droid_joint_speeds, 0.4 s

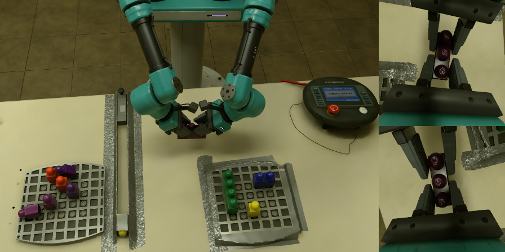R joints -10 64 61 18 53 -90, 770 -28 87, 0 57 -82, 100 0 0, 31. L joints -7 65 59 34 57 -102, 770 23 93, 0 -75 -66, -100 0 0, 31. Camera 1503 -39 1168, -56 2 -83, 2 100 1

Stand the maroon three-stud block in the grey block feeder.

[0.00, 0.00, 0.00, 0.00, 0.00, 0.00, 1.00, 0.00, 0.00, 0.00, 0.00, 0.00, 0.00, 0.40]
